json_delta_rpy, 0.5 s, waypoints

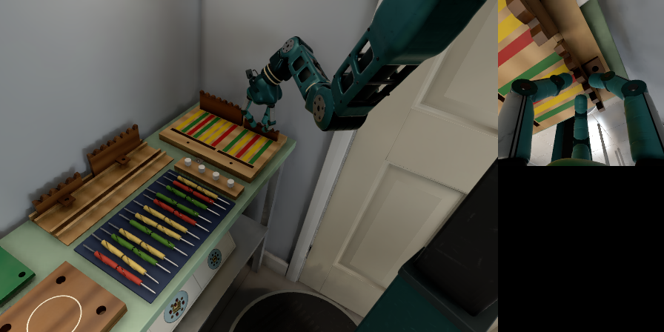R 499 -132 64, 1 -6 -100, -62 -78 4, 26, tips 0 -22 152, 18 10 152, -19 11 153. Base. Camera -108 453 653, 54 -50 -67, -60 -79 10

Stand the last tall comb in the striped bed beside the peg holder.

{"arm": {"position": {"x": -0.5, "y": 0.3, "z": 19.8}, "rotation": {"roll": 0.0, "pitch": 0.1, "yaw": 0.0}, "grip": 0.17, "thumb": {"thumb_x": 0.0, "thumb_y": 1.0, "thumb_z": -0.1}, "index": {"index_x": 0.0, "index_y": 0.1, "index_z": 0.0}, "middle": {"middle_x": 0.8, "middle_y": -0.6, "middle_z": -0.4}}}
